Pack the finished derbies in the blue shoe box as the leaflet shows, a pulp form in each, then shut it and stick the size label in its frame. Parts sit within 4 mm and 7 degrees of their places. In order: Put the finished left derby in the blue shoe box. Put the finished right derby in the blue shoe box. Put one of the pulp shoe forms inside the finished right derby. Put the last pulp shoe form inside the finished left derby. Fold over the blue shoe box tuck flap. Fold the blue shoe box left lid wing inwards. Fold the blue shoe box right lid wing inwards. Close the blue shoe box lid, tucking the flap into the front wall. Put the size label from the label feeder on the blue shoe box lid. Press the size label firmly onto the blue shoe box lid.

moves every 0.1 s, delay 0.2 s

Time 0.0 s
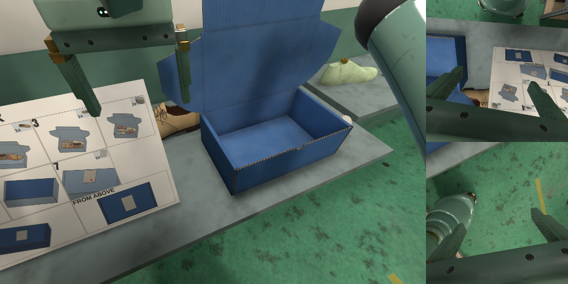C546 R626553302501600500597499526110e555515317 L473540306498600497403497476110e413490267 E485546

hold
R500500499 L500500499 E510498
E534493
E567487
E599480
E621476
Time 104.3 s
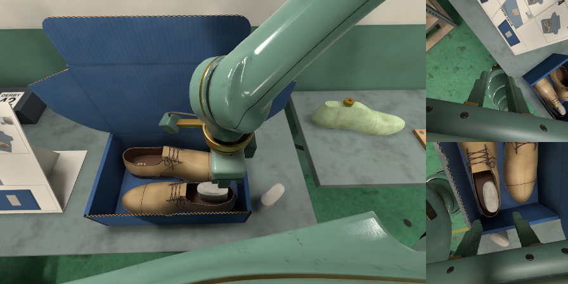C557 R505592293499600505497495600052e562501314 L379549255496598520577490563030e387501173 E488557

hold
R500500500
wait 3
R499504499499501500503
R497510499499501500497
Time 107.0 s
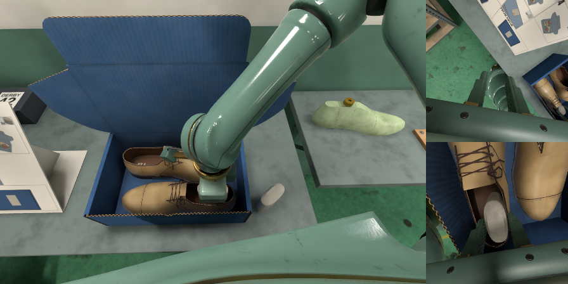C557 R500616291501600500499500600036e549519321 L379549255496598520577490563030e387501173 E488557

hold
hold
hold
R501500501500499500500
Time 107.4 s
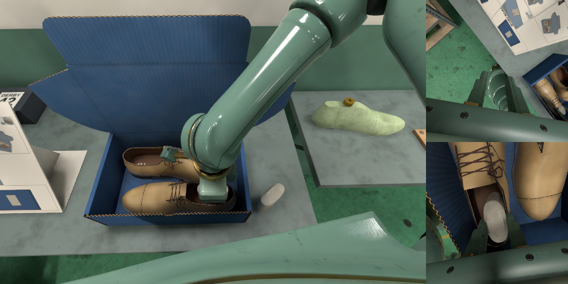C557 R500616291501600500499500600030e549519321 L379549255496598520577490563030e387501174 E488557

R500500502
R500500503500498500500
R500499503501497500500
R500499503
R500499503500498500500
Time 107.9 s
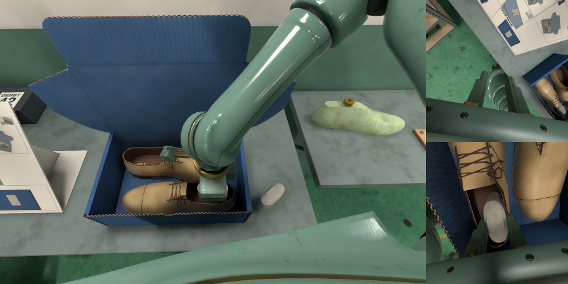C557 R500616292501600500496500600030e550519321 L379549255496598520577490563030e387501173 E488557

R500499503500497500500
R500500503
R500500502
R500500500500499500500
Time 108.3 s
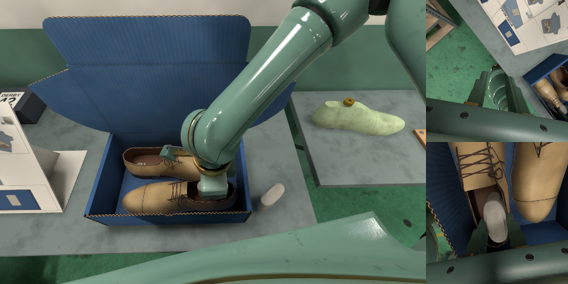C557 R500616294501600501493499600030e550519321 L379549255496598520577490563030e387501173 E488557

R500499500
hold
hold
R501500498
R501500497
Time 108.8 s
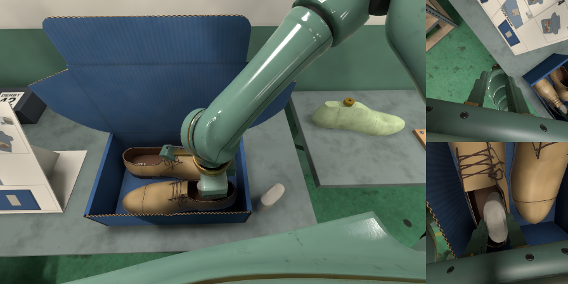C557 R500616294501600501492499600030e551519321 L379549255496598520577490563030e387501173 E488557

R502500496500499500500
R502500496
R502500496500499500500
R502500497
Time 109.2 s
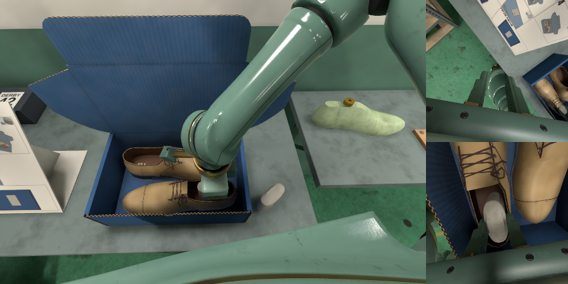C557 R500616293501600501491499600030e550519321 L379549255496598520577490563030e387501173 E488557

R501500498
R500499499500500500516
hold
hold
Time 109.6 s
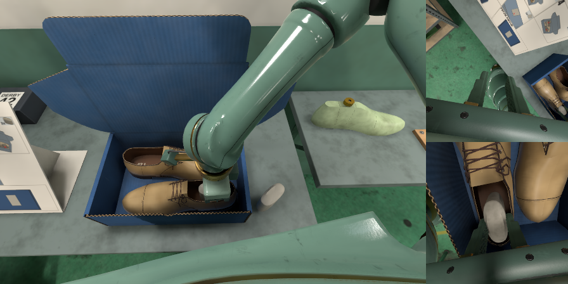C557 R501616292501600501491499600030e550519321 L379549255496598520577490563030e387501173 E488557

hold
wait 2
R499500500500501501518
R498499500500503501536
R497499500500504501500
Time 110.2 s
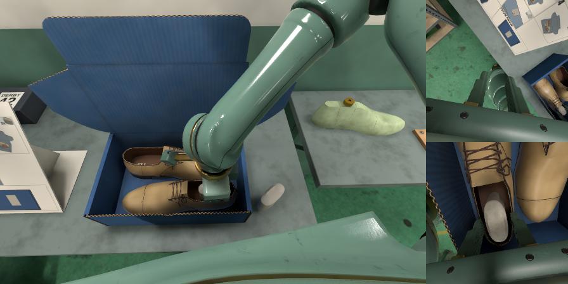C557 R501616292501600501491499600046e550519321 L379549255496598520577490563030e387501173 E488557

R497499500500504501500
hold
R500500499500501500500
hold
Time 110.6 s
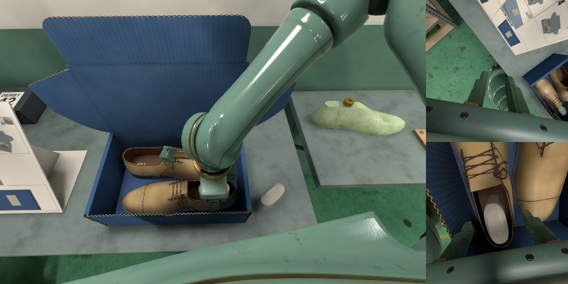C557 R500616292500600501496499600082e550519321 L379549255496598520577490563030e387501173 E488557

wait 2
R500504500
R499508500
R499510500
R499510500
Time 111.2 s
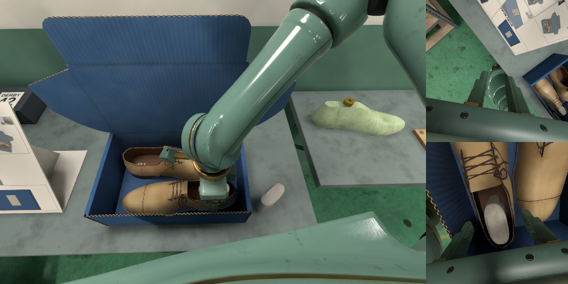C557 R500616292500600501496499600082e550520321 L379549255496598520577490563030e387501173 E488557

R500510500
R500510500
R500506500
hold
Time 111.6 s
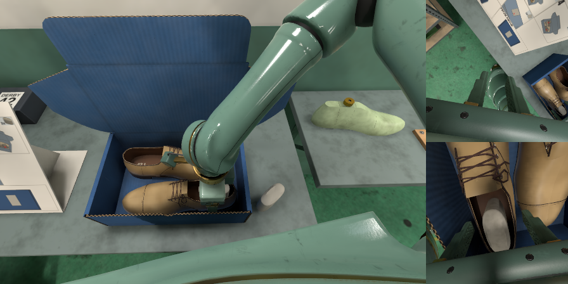C557 R499621292500600501496499600082e548523321 L379549255496598520577490563030e387501173 E488557

hold
R500500500500500500496
hold
hold
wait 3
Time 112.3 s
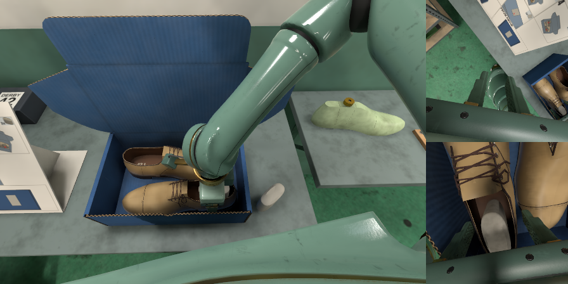C557 R499623292500600501496499600082e548525321 L379549255496598520577490563030e387501173 E488557

R500499500500500500496
hold
R501499500500500500496
hold
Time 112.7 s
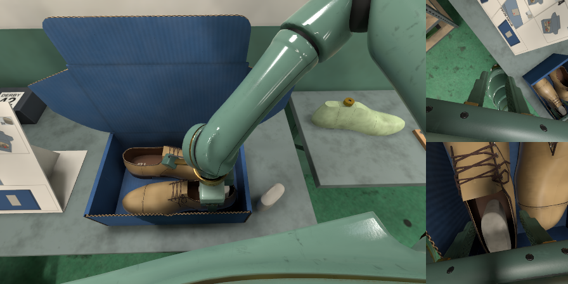C557 R499623292500600501496499600074e548525321 L379549255496598520577490563030e387501173 E488557

R500500499500500500496
hold
R500500500500500500496
hold
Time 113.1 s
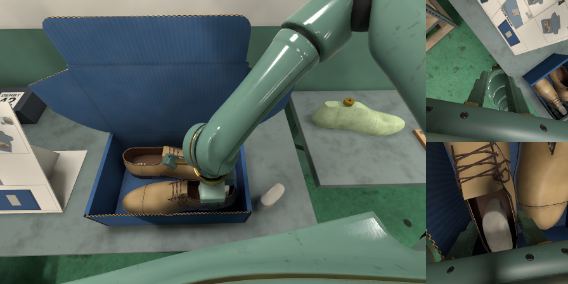C557 R499622292500600501496499600067e548525321 L379549255496598520577490563030e387501174 E488557

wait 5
R500500501
hold
hold
hold
R499500500
R498500500
hold
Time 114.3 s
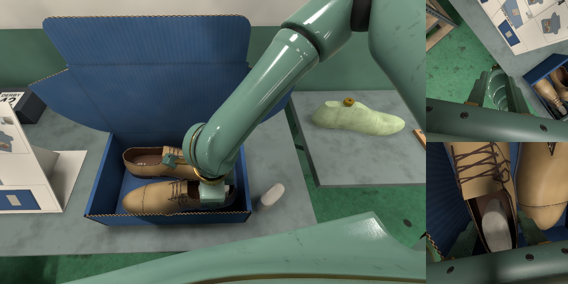C557 R499622292500600501496499600066e548525321 L379549255496598520577490563030e387501174 E488557

R498500500
R497500500
hold
hold
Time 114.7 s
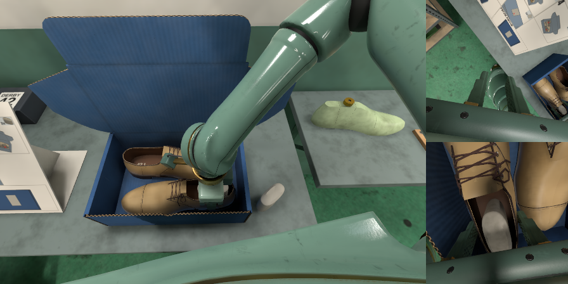C557 R499622292500600501496499600066e547525321 L379549255496598520577490563030e387501174 E488557

R499500499
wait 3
R500500499
R500500498
hold
hold
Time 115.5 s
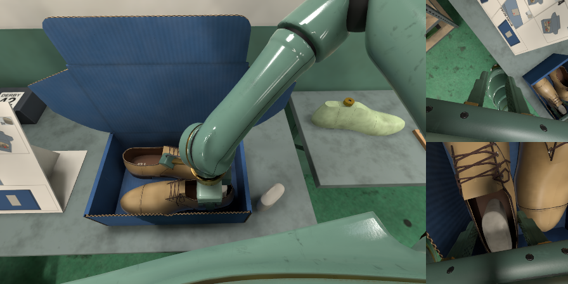C557 R498622292500600501496499600066e547525321 L379549255496598520577490563030e387501173 E488557

hold
R500500499500500500514
R500500499500500500513
hold
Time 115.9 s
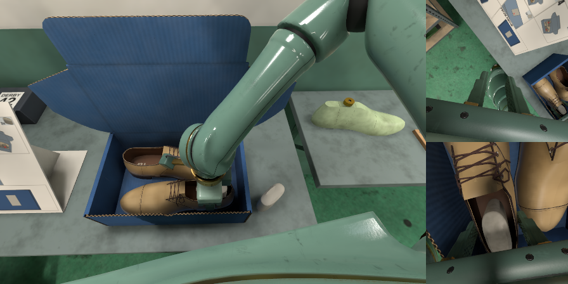C557 R498622292500600501497499600066e547525321 L379549255496598520577490563030e387501173 E488557

R501500500
hold
hold
hold
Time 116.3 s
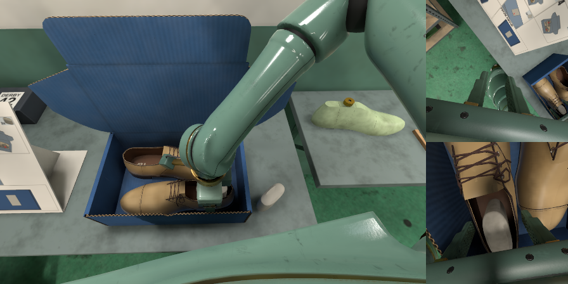C557 R498622292500600501497499600079e547525321 L379549255496598520577490563030e387501173 E488557

R500493500
R500484500
R500476500
R501471500500500500496
R501468500
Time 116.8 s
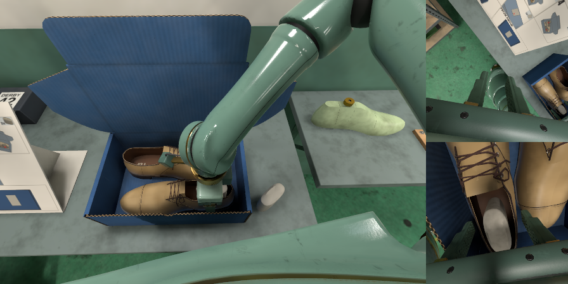C557 R498619292500600501497499600079e547522321 L379549255496598520577490563030e387501173 E488557

R500468499500500500496
R500469499
R501470500499500500496e511481494
R500472500
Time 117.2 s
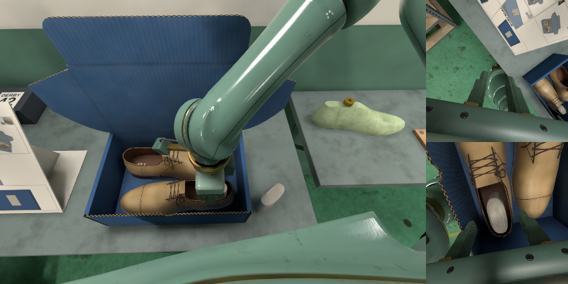C557 R498606292500600501497499600071e551511319 L379549255496598520577490563030e387501173 E488557

R500475500500500500495
R500481500
R500487500
R500494500
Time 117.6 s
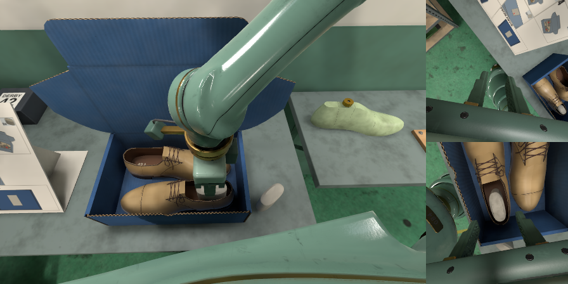C557 R498595292499600501497499600062e555504316 L379550256496598520577490563030e386502174 E488557

hold
hold
hold
B497503497
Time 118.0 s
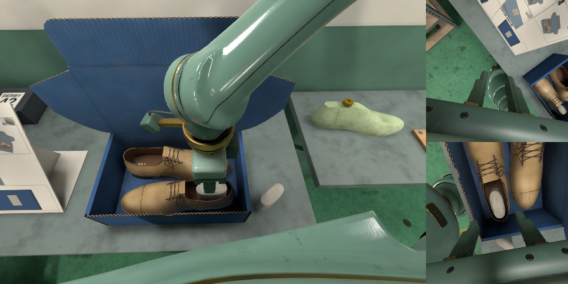C557 R498592292500600501497499600062e556502315 L379550256496598520577490563030e387502174 E488557

R501499500 B493509492
B489516486
B485523480
B482527476
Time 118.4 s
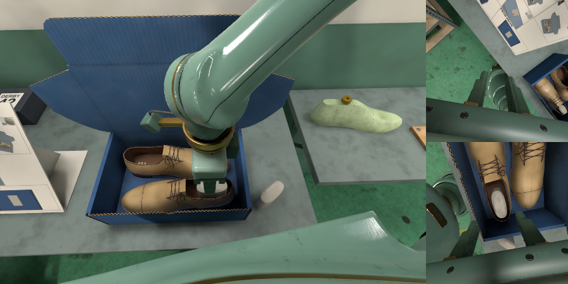C557 R498592292499600501497499600062e556502316 L379550256496598519577490563030e387502173 E488557

R499500499 B479530473
B478532472
B479532473
B480529474
